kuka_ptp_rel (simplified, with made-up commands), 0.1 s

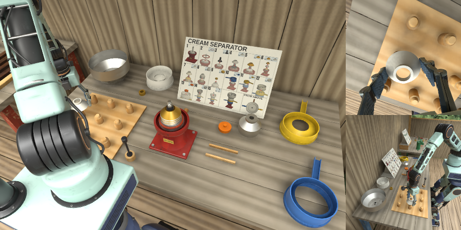R joints -44 53 4 93 -5 34 12, 397 389 88, 0 0 -100, 63 -78 0, 79. Torso joints 408. Base. Camera -133 -340 815, 61 30 -73, 37 -92 -7

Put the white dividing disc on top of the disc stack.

PTP_REL {A1 1.71, A2 -2.45, A3 0.13, A4 3.54, A5 -0.17, A6 -1.03, A7 -1.31}
GRIP(71.0)
